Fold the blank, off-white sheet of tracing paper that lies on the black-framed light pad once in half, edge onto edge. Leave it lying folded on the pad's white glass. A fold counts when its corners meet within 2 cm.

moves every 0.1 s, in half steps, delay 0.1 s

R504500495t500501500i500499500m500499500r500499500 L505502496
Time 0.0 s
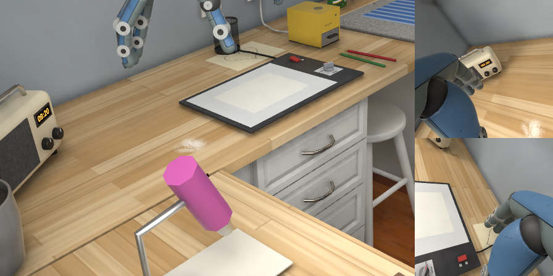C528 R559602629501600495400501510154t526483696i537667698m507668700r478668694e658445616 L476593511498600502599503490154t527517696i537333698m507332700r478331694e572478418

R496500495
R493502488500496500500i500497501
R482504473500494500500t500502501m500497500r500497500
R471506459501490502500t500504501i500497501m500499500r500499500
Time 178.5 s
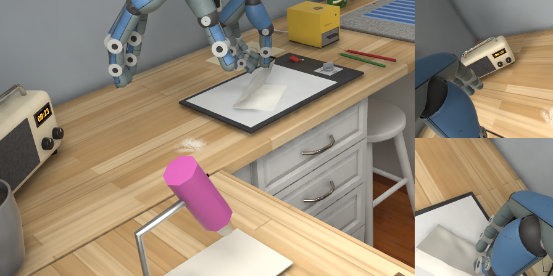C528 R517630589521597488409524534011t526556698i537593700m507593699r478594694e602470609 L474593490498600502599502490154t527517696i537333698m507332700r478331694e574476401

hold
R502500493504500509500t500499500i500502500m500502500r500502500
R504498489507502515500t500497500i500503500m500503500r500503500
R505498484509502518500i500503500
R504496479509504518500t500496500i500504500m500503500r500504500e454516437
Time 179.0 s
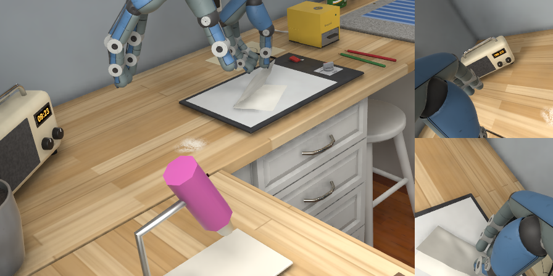C528 R516630588517598490408520534015t526555698i537595699m507596699r478596694e601469606 L474593491498600502599502490154t527517696i537333698m507332700r478331694e574476401

R501500479509504518500e454526457
R497498480506504518500t500496500i500504500m500504500r500504500e455532471
R496500478503504513500
R497504480502504509500t500496500i500504500m500504500r500504500
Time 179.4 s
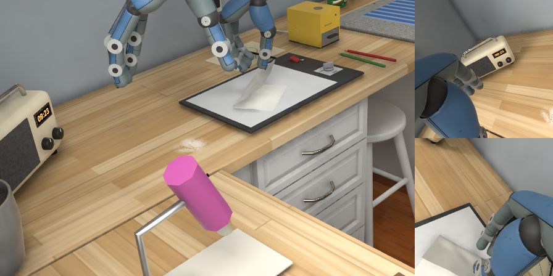C528 R514629584506600494407508536023t526551698i537599699m507599699r478600694e601468603 L474593490498600502599502490154t527517696i537333698m507332700r478331694e574476401

R495506476502502506500
R495508476t500496500i500504500m500504500r500504500
R492508476502500503500 L503500498
R492508476502500506500t501497500i500503500m500503500r500503500
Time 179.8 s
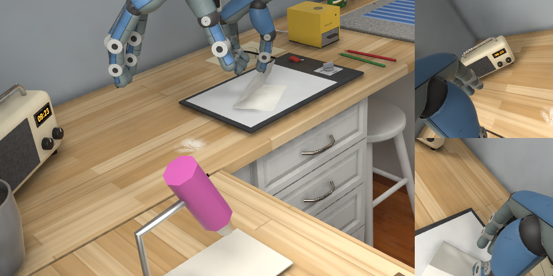C528 R512629580502600495407504537032t526546698i537604699m507604699r478605694e599469602 L474593490498600502599502490154t527517696i537333698m507332700r478331694e574476401

R495510481
R499514486502500506500t501498500i500502500m500502500r500502500
R503518490502500506500
R505524494t500497500i500503500m500503500r500502500
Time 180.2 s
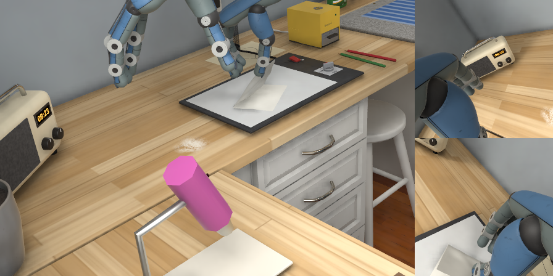C528 R510631577498600496407500537036t527544698i537606699m507606699r478607694e597472602 L474593490498600502599503490154t527517696i537333698m507332700r478331694e574476401

R508528497502502503500i500502500
R509530496502502503500t500497500i500503500m500503500r500503500
R508528497
R509526498t500498500i500502500m500502500r500503500
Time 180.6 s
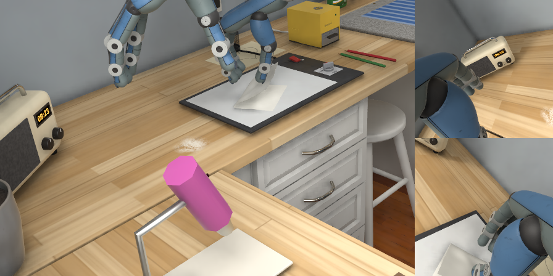C528 R510634577496600497407498538042t526541698i537609699m507609699r478609694e595475604 L474593491498600502599503490154t527517696i537333698m507332700r478331694e574476401

R510526500501500502500
R508522501t500498500i500502500m500502500
R509522498500500503500i500501500
R507520500t500498500i500501500r500501500
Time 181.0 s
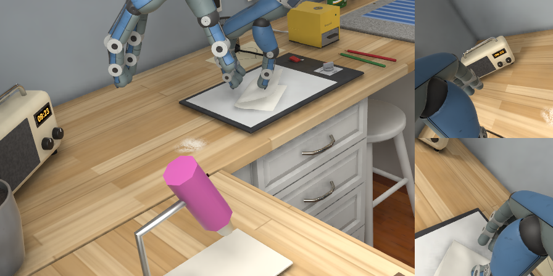C528 R511638577496600497407497538045t526540697i537611700m507611699r478612694e592478605 L474593490498600502599503490154t527517696i537333698m507332700r478331694e574476401

R507518500501500502500i500501500
R507514500501500502500m500501500
R507514500501500502500
R507512500502500503500
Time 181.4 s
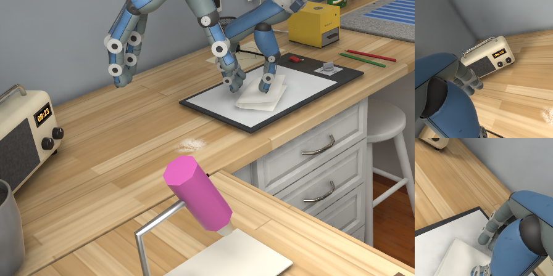C528 R511640576494600498407496538048t526538697i537612700m507612699r477612694e591481607 L474593490498600502599503490154t527517696i537333698m507332700r478331694e574476401

R507512500e466534478
R507510500502500503500t500499500i500501500m500501500r501501499e467534477
R506508501e469532479
R506506501r500501500e470532480
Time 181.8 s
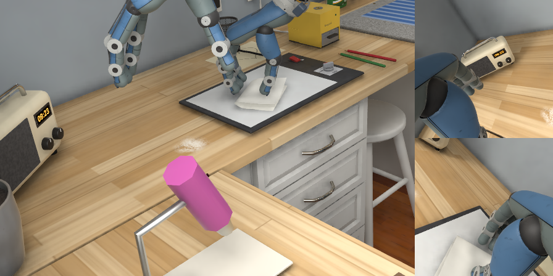C528 R512641576493600498407494537049t526538697i537612700m507613700r478613694e590483607 L474593490498600502599502490154t526517696i537333698m507332700r478331694e574476401

R506506501501500502500e470530480
hold
hold
hold
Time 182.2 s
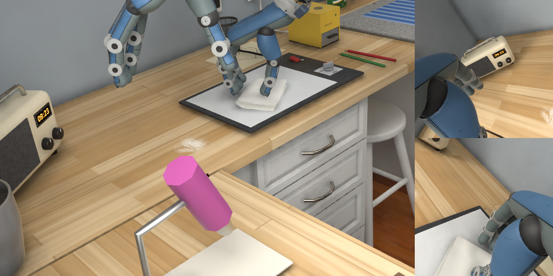C528 R512642576492600499407493537050t526538697i537613700m507613700r478614694e590483607 L474593490498600502599502490154t526517696i537333698m507332700r478331694e574476401

hold
hold
hold
R507502502
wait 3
R506502501
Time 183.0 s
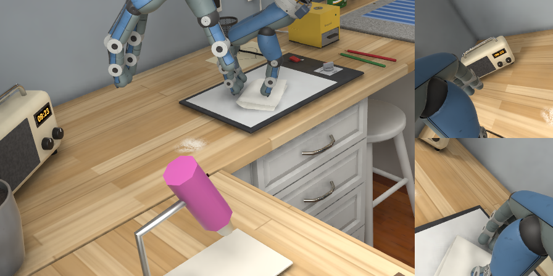C528 R512642577491600499407493537050t526538697i537613700m507613700r478614694e590484607 L474593490498600502599502490154t527517696i537333698m507332700r478331694e574476401

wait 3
R503506500
R503508500
R503510500
R506510501
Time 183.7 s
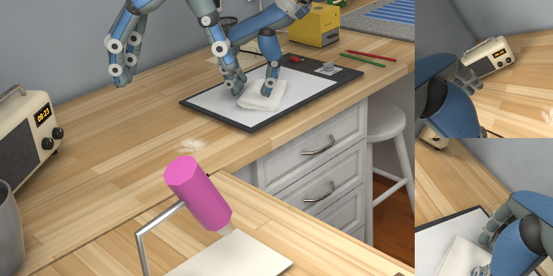C528 R512643577492600499407493537050t526538697i537613700m507613700r478614694e589484607 L474593490498600502599502490154t527517696i537333698m507332700r478331694e574476401

R506508501
hold
R506506501t501499501
R504504502t501498501
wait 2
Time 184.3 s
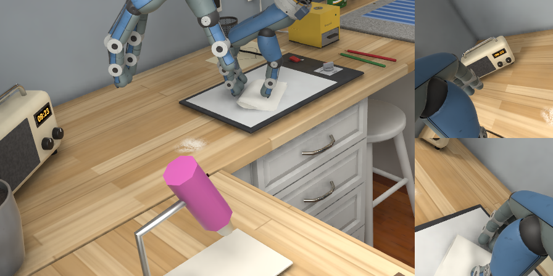C528 R512643577492600499407493537049t526538698i537613700m507613700r478614694e589484607 L474593490498600502599502490154t527517696i537333698m507332700r478331694e574476401

Rt500498501
Rt500498501
hold
Rt500497500
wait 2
R506506498t500498500i500499500m500499500r500499500
R506506498499502498500
R506506498499502496500t500501500r500495500
Rt500506499i500497499m500499499r500495500
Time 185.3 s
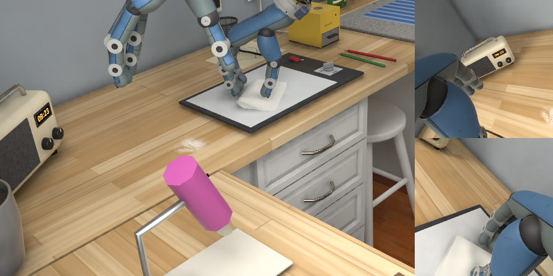C528 R512643577492600498408493538049t526538698i537612700m507612700r478613694e589484607 L474593490498600502599502490154t527517696i537333698m507332700r478331694e574476401

Rt501511498i500495499m500497499
R503504498500500497500t502515497i500492499m500496499r500498500
Rt501511498i500495499
R503502498i500496500m500497500r500498500
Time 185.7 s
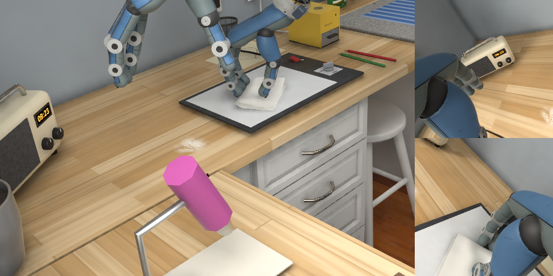C528 R512643577494600498408495538036t527547696i537607699m507610699r478608694e589484607 L474593490498600502599502490154t526517696i537333698m507332700r478331694e574476401

R506502498t499499501i500499500r500497500
Rt499496502i500501501r500497500
R504504499t499495502r500497500
R506506501m500499501r500497500
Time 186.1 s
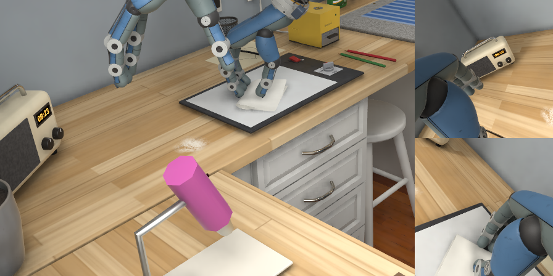C528 R512643576495600498407496538030t527550697i537604699m507607699r478605694e589484606 L474593490498600502599502490154t527517696i537333698m507332700r478331694e574476401

R504508502t500497501
R506508501r500498500
R506506501m500499500
Rr500499500
Rt500497501
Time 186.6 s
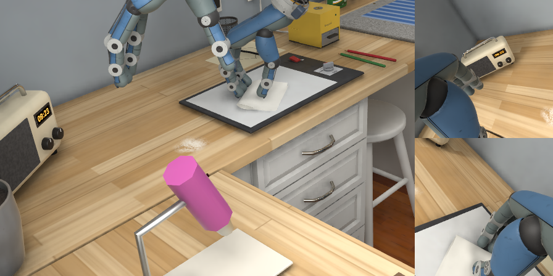C528 R512643576495600497407496538031t527548697i537605699m507606699r478602694e589484606 L474593490498600502599502490154t527517696i537333698m507332700r478331694e574476401

R507504500501500502500t500495501i500502501m500502500r500504500
Rt500493501i500504501m500503500r500507500
R509504498502500503500t500492501m500503500r500508500
R510504500502500503500t500492501i500502500
R510504500504500505500t500493501
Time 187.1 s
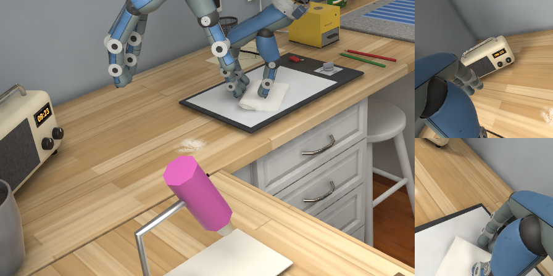C528 R512643576494600498408495538038t527545698i537609700m507609699r478609694e589484606 L474593491498600502599502490154t527517696i537333698m507332700r478331694e574476401

R510504500504500505500
R512506499503500508500t499494501
R512506499503502508500i500499500m500499500r500499500
R513506497504500509500
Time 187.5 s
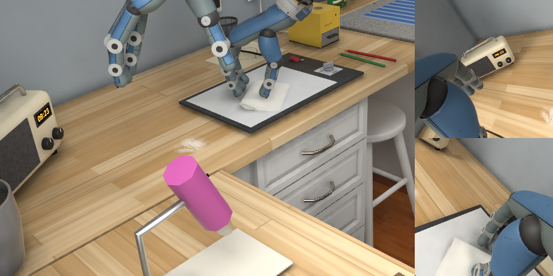C528 R512643576490600499408492538040t527543698i537609700m507609699r478610694e589485607 L474593490498600502599502490154t527517696i537333698m507332700r478331694e574476401

R513506497506500511500t500497501
R513506497506500511500r500499500
R513508497506500511500t500498500i500499500m500499500
R512508499506500511500
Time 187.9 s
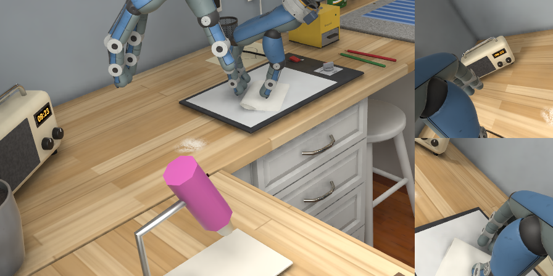C528 R513642576484599502409485538038t527544698i537608700m507608699r478609694e588487608 L474593490498600502599502490154t527517696i537333698m507332700r478331694e574476401

R512508499504500509500t500498500m500499500r500499500
R512506499504500509500
R510506497504500509500t500498501i500499500r500494500
R509506498504502509500t500503500i500496499m500499500r500494500
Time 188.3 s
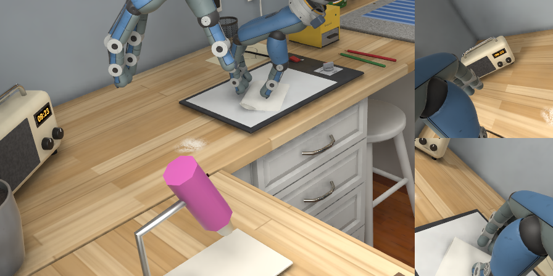C528 R514642575479598503409479537036t527545697i537607700m507607699r478607694e587489608 L474593490498600502599502490154t527517696i537333698m507332700r478331694e574476401

R509506498504500509500t500507499i500493499m500497499
R509508498505500506500t501511498i500492498m500496499r500497500
R507506500505500506500t500497501i500502501m500500501r500504500
Rt499492502i500505501m500501501r500505500
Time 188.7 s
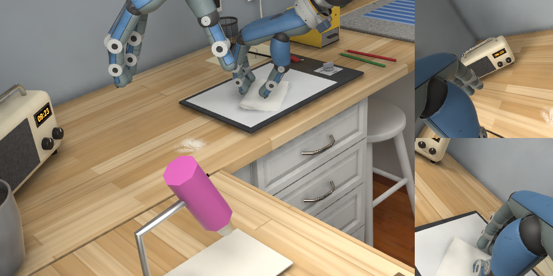C528 R515643575475597505410475537024t527552696i537600698m507604699r478602694e585491607 L474593490498600502599502490154t527517696i537333698m507332700r478331694e574476401

Rt499489502
Rt499489502
Rt499489502
Rt499489502
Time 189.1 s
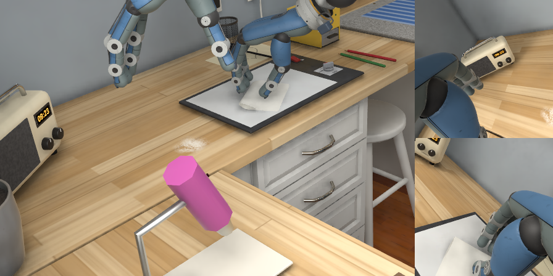C528 R514642575474596506411474537032t527548697i537605700m507606700r478607694e585491607 L474593490498600502599502490154t527517696i537333698m507332700r478331694e574476401

Rt499488502
R506508501t499497501i500499500m500499500r500493500
R504508502t500505499i500495499m500497499
R501508502t501514497i500491498m500495498
R495506504t502518495i500489497m500494498
R491504504t501514496r500499500
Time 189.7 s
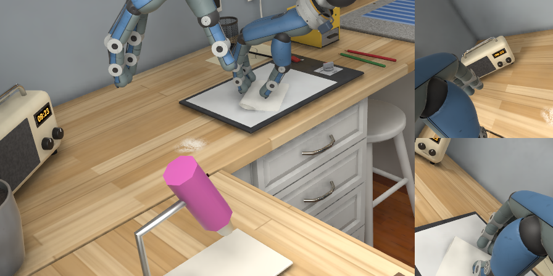C528 R515642575475597506411474537025t527551696i537601699m507603699r478600694e585491607 L474593490498600502599503490154t527517696i537333698m507332700r478331694e574476401

R491500502t499488503i500506502m500502501r500504500
R494498502m500504502
R494498502
R492500503t499492502
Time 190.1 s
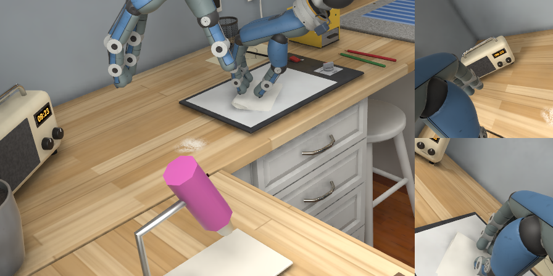C528 R513643576474596506411474537022t527554696i537601699m507602699r478603694e585491607 L474593490498600502599502490154t527517696i537333698m507332700r478331694e574476401

R494504505t499494502
R492504509t499494502
R490506510
R490506513t500496501
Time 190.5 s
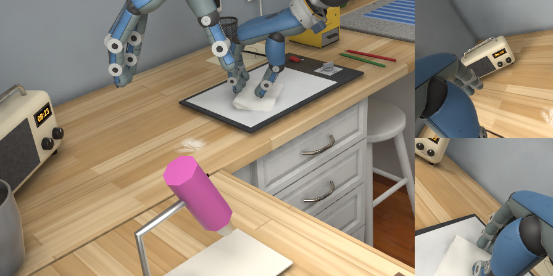C528 R511642576475597506411474537031t527547698i537603700m507603700r478604694e586490608 L474593490498600502599503490154t527517696i537333698m507332700r478331694e574476401

R491508512t499498500
R493508510501500502500t499499500i500501500r500501500
R494506509500500500500t498501499
R497504510500500497500m500501500
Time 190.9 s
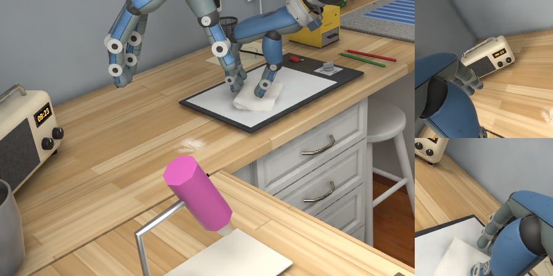C528 R510641577476597505410475537036t528542699i537603700m507603700r478604694e586490608 L474593490498600502599502490154t527517696i537333698m507332700r478331694e574476401

R498500507499500496500t498503499
R499492506498500494500i500501500m500501500r500501500
R500486503497500492500t499502499m500501500
R500482503498500491500t500501500i500501500m500501500r500501500
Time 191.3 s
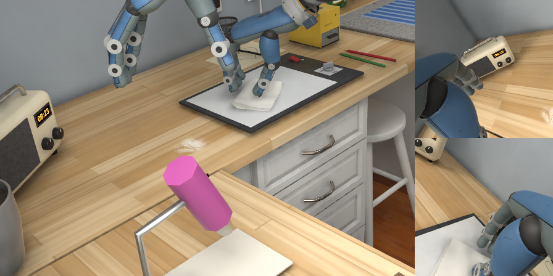C528 R509642578479598504410479537035t526544698i537604700m507604700r478605694e587489609 L474593491498600502599502490154t527517696i537333698m507332700r478331694e574476401

R500482500498500491500m500501500
R501484502497500490500t501499500i500501500m500501500r500501500
R500482503497500490500m500501500
R500482503496500491500t501499500i500502500m500502500r500502500
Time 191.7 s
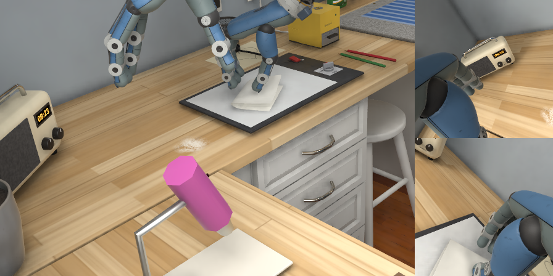C528 R509639579483599502409484537035t526544698i537605700m507605700r478606694e590485609 L474593490498600502599503490154t526517696i537333698m507332700r478331694e574476401

R500482503497500492500t500499500i500501500m500501500
R500482503497500492500t500499500i500501500m500501500e485498464
R500484503498500491500t500499500e481498459
R500486503e478502461
